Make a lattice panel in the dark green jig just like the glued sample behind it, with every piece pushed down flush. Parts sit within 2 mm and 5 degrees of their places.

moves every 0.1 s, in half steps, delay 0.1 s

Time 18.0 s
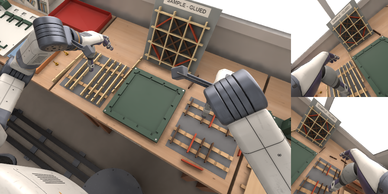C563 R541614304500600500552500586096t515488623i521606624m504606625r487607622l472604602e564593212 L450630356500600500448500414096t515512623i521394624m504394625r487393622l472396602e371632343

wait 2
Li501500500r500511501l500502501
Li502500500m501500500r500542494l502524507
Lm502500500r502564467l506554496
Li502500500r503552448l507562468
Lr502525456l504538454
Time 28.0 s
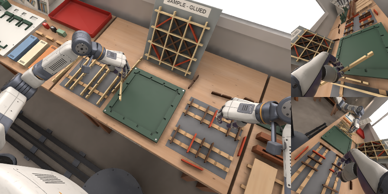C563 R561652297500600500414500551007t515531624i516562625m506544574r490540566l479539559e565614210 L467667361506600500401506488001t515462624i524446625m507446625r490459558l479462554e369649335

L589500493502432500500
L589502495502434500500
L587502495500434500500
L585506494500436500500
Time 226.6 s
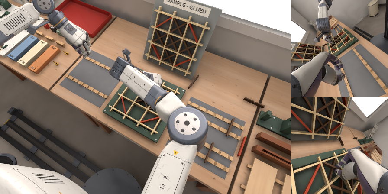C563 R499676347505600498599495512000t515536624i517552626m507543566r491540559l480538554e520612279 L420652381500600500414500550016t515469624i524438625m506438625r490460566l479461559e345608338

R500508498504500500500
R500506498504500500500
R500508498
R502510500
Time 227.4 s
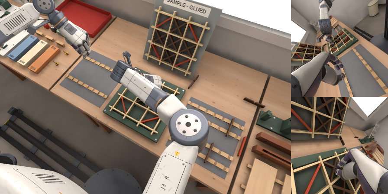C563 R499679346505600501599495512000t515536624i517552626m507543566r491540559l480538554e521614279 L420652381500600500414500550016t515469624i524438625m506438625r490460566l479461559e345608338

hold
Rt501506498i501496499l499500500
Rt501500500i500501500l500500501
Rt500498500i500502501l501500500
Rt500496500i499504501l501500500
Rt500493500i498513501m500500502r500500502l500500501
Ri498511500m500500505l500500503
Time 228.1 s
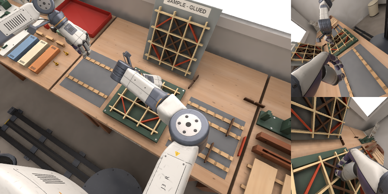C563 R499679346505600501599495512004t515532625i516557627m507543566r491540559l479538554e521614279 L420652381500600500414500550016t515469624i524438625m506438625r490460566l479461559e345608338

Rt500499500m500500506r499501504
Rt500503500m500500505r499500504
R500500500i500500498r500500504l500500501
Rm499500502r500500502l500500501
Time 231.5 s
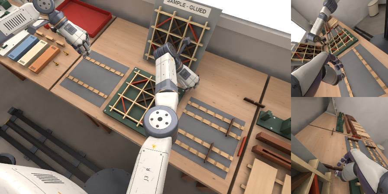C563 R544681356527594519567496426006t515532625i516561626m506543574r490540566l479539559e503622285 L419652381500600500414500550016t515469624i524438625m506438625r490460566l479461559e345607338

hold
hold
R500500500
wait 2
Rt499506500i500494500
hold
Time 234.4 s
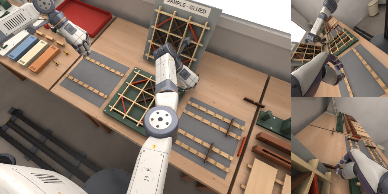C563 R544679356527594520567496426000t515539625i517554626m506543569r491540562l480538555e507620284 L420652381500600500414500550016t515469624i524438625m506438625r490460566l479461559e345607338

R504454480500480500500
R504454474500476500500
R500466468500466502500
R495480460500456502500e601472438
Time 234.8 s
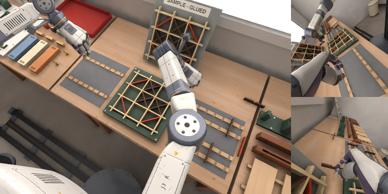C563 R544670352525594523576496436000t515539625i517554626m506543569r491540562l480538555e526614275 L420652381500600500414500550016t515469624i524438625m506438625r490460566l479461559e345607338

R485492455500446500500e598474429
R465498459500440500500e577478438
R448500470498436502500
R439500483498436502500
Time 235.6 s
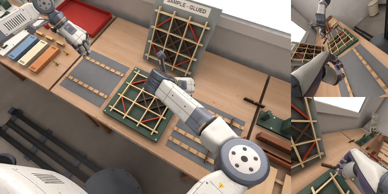C563 R526668343500594533599496512000t515539625i517554626m506543569r491540562l480538555e548609256 L420652381500600500413501550016t515469624i524438625m506438625r490460566l479461559e345607338

R438500501500434500500
R438500501500434502500
R438500501500436502500e518496477
R438500501500434502500e515494481
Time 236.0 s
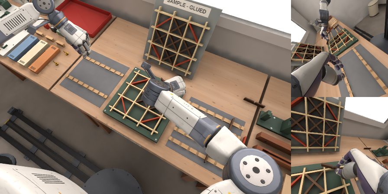C563 R514668344486595529584496553000t515539625i517554626m506543569r491540562l480538555e551609252 L420652381500600500414500550016t515469624i524438625m506438625r490460566l479461559e345607338

R438500503500434500500e511494487
R438498503502434500500e507492490 Le500498498
R438498503502436502500e502490496 Le500502500
R438500503500436502500e498490502
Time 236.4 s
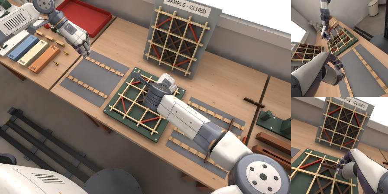C563 R501668344475595521553495585000t515539625i517554626m506543569r491540562l480538555e552607250 L420652381500600500413500550016t515469624i524438625m506438625r490460566l479461559e345607338

R437500505500436502500e493488510
R439502505500438500500e489484515
R443504506500444500500
R444510504500452500500
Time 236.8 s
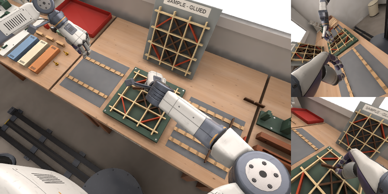C563 R488669344469595508513496599000t515539625i517554626m506543569r491540562l480538555e550604253 L420652381500600500414500550016t515469624i524438625m506438625r490460566l479461559e345607338

R450512504502464502500
R460520501500478502500
R474522500500490500500
R488516501
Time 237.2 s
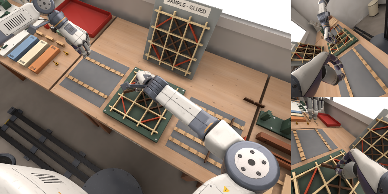C563 R479672345467594501491496600000t515539625i517554626m506543569r491540562l480538555e547606257 L420652381500600500414500550016t515469624i524438625m506438625r490460566l479461559e345607338

R496510500
hold
hold
hold
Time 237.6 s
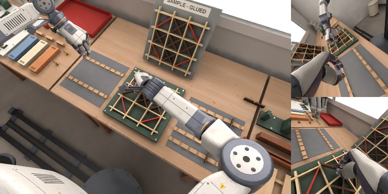C563 R478673345467595501491496599000t515539625i517554626m506543569r491540562l480538555e547607258 L420652381500600500414500550016t515469624i524438625m506438625r490460566l479461559e345607338

hold
hold
R500498500503502492500
R498496498507502486500
R498498498507502488500e496488504
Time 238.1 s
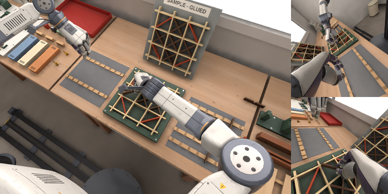C563 R478673345471596503491494599000t515539625i517554626m506543569r491540562l480538555e546606258 L420652381500600500414500550016t515469624i524438625m506438625r490460566l479461559e345607338

R500504500
R500506500
R500506500
R498506500
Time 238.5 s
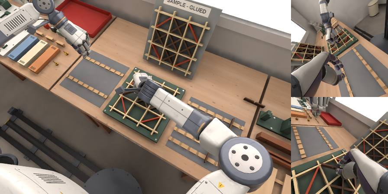C563 R478674345474596505492493599000t515539625i517554626m506543569r491540562l480538555e546606258 L420652381500600500413500550016t515469624i524438625m506438625r490460566l479461559e345608338

R496506500
R496506500
R500508500
R502508500498500504500
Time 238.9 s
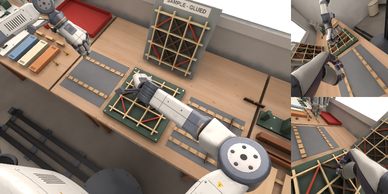C563 R478675345474596505492493599000t514539625i517554626m506543569r491540562l480538555e546607259 L420652381500600500413500550016t515469624i524438625m506438625r490460566l479461559e345608338

R504506500498500506500
R504504500500500506500
hold
hold
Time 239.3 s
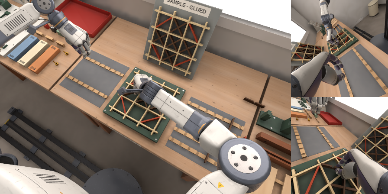C563 R478676345470595504492493599000t514539625i517554626m506543569r491540562l480538555e546608258 L420652381500600500414500550016t515469624i524438625m506438625r490460566l479461559e345608338

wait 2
R502506500498500504500
R502512500498500506500
R502514500498500506500
R500512500
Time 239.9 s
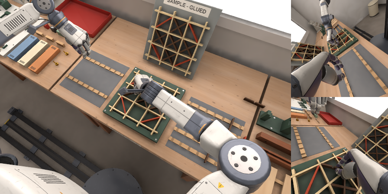C563 R478678345468595503492494600000t514539625i517554626m506543569r491540562l480538555e546609258 L420652381500600500414500550016t515469624i524438625m506438625r490460566l479461559e345608338

R500508500
hold
hold
hold
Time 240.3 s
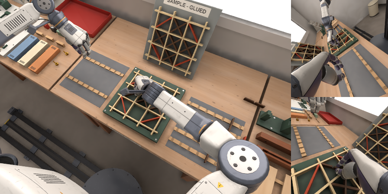C563 R478679345467594503492494600000t514539624i517554626m506543569r491540562l480538555e547610258 L420652381500600500414500550016t515469624i524438625m506438625r490460566l479461559e345608338

hold
Rt501506498i501494498l500500499
Rt501500500i500499500l500500499
Rt500498500i500502500l500500501
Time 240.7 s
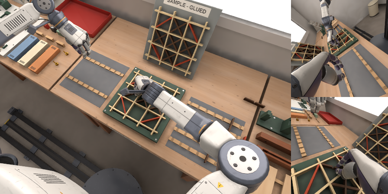C563 R478679345467594503492494600000t514538624i517555626m506543569r491540562l480538555e546610258 L420652381500600500414500550016t515469624i524438625m506438625r490460566l479461559e345608338

Rt500496500i499504500l500500501
Rt500494500i499507499m500500501r500500501l500500502
Rt501494500m500500502r500500502
Rt501497500i499503500m500499503l500500502
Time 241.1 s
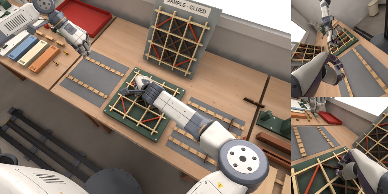C563 R478679345467594503492494600003t514534624i516560625m506544569r491540562l479538556e546610258 L420652381500600500414500550016t515469624i524438625m506438625r490460566l479461559e345608338

Rt501498500m500499503r500500502
R500498500t501499500m500500502r500500502l500500502
R500494502m500500502
R504482500t500501500m500501502
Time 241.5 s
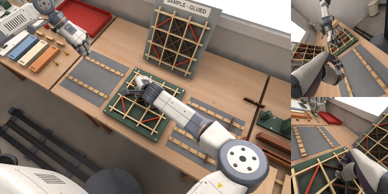C563 R478679345467594503492494600005t515532624i515561626m507543572r491540565l479538558e546609258 L420652381500600500414500550016t515469624i524438625m506438625r490460566l479461559e345608338

R506466500t500501500l500501501
R526458498500502500500
R555458494500504498500
R589468491500510496500e534470452
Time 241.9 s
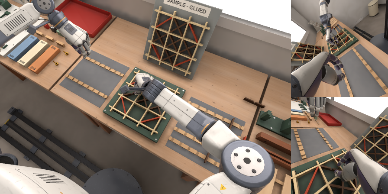C563 R481672344467595503493494600005t515533624i515561626m507544574r491540565l479539559e549605254 L419652381500600500414501550016t515469624i524438625m506438625r490460566l479461559e345608338

R607484488498514494500e534476448
R617496487499518492500e532484448
R619500487497520490500e530490448
R619500489497522490500e526490452
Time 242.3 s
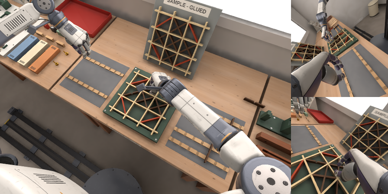C563 R503669342472596506503495600005t515533624i515561626m507544574r491540565l479539559e555601244 L420652381500600500414500550016t515469624i524438625m506438625r490460566l479461559e345608338

R621500489497522492500e524492452
R621500489497520492500
R621500487497520490500
R621500489497522490500
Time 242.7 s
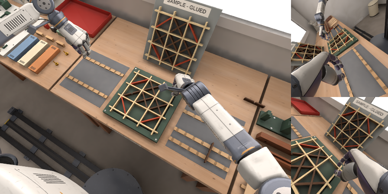C563 R526669339479597507517497599005t515533624i515561626m507544574r491540565l479539559e559601235 L420652381500600500413500550016t515469624i524438625m506438625r490460566l479461559e345608338

R619500489497522490500e510496473
R621500489497522492500e508492477
R619500489497520492500
R621498489495520492500
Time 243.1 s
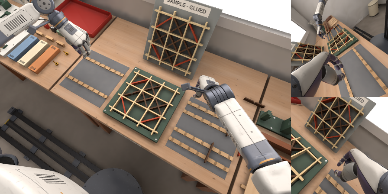C563 R550669336486599507531498595005t515533624i515561626m507544574r491540565l479539559e561600230 L420652381500600500413500550016t515469624i524438625m506438625r490460566l479461559e345609338

R619500489495520492500
R621500489495522490500
R619502489495522490500e500504506
R619500489495522492500e497504512
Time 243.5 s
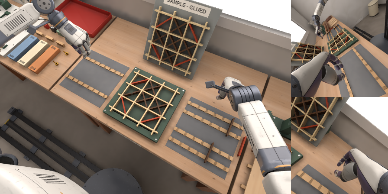C563 R574669333492600505544499590005t515533624i515561626m507544574r491540565l479539559e562602229 L420652381500600500413500550016t515469624i524438625m506438625r490460566l479461559e345608338

R619498489495522492500e495506518
R617500489495520492500e492510523
R613502491494518494500
R599510492496514494500
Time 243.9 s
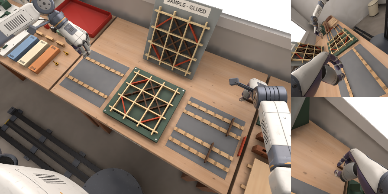C563 R598669331497600502556500583005t515533624i515561626m507544574r491540565l479539559e560604233 L420652381500600500413500550016t515469624i524438625m506438625r490460566l479461559e345608338

R585518492496510496500
R559524494498506496500
R532530498
R514528499500502498500
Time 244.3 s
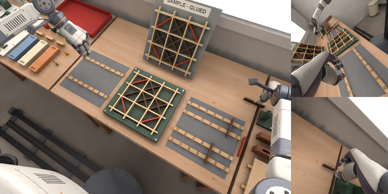C563 R612673329499600500561501579005t515533624i515561626m507544574r491540565l479539559e558610239 L420652381500600500414500550016t515469624i524438625m506438625r490460566l479461559e345608338

R504520500
R502510500
hold
hold
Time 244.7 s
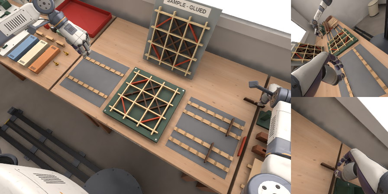C563 R614676329500600500561500579005t515533624i515561626m507544574r491540565l479539559e558612240 L420652381500600500414500550016t515469624i524438625m506438625r490460566l479461559e345608338

hold
hold
R500500500
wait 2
R500512500
R500522500500502500500
R500526500
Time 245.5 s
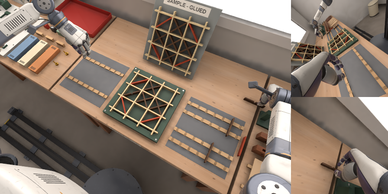C563 R613678329500600500562500579005t515533624i515561626m507544574r491540565l479539559e557613241 L420652381500600500414500550016t515469624i524438625m506438625r490460566l479461559e345608338

R500522500
R500516500
R500510500
hold
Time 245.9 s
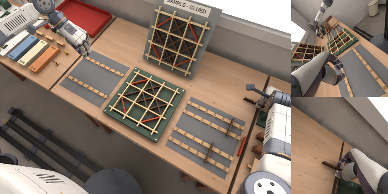C563 R614682329500600500562500578005t515533624i515561626m507544574r491540565l479539559e557615241 L420652381500600500414500550016t515469624i524438625m506438625r490460566l479461559e345608338

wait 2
Rt500505500i501494500
hold
Ri501493500
Rt500505500i501493499
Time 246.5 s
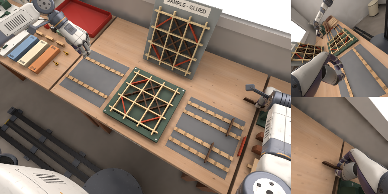C563 R614682329500600500562500578000t515536624i516557626m507544574r491540565l479539559e557615241 L420652381500600500414500550016t515469624i524438625m506438625r490460566l479461559e345608338

Rt499501500i500497500
Rt500505498i501494498m500500499
Rt501509496i502490496m500500497r499501498l500500498
Rt501511496i502489495r500500497l501500497
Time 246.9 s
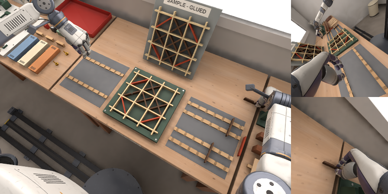C563 R614682329500600500562500578000t515537625i516554626m507544574r491540565l479539559e557615241 L420652381500600500414500550016t515469624i524438625m506438625r490460566l479461559e345608338

Rm500500497
Rt501511497i501489496m500500497r500500497l501501497
Rm500500497r500500497
Rm500500497l500500498
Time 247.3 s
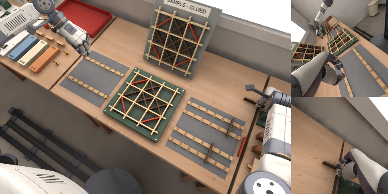C563 R614682329500600500562500578000t515538624i516554626m507544570r490540562l479540555e557615241 L420652381500600500414500550016t515469624i524438625m506438625r490460566l479461559e345608338

Rm500500497r500500497l500500498
Rl501499499
Rl501499500
Rm500500499
hold
Rl501499501
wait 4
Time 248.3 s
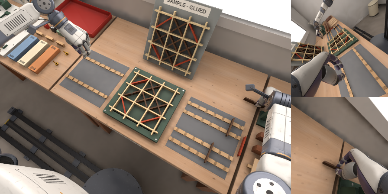C563 R614682329500600500562500578000t515538624i516554626m507544566r491540559l480538554e557615241 L420652381500600500414500550016t515469624i524438625m506438625r490460566l479461559e345608338

hold
R500496500
R500490500
R498474500
R494460500
R478442498500498500500
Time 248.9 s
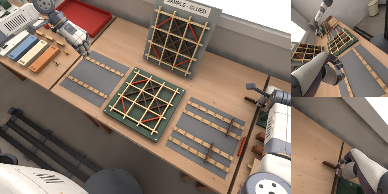C563 R613678329500600500562500578000t515538624i516554626m507544566r491540559l480538554e558612240 L420652381500600500414500550016t515469624i524438625m506438625r490460566l479461559e345608338

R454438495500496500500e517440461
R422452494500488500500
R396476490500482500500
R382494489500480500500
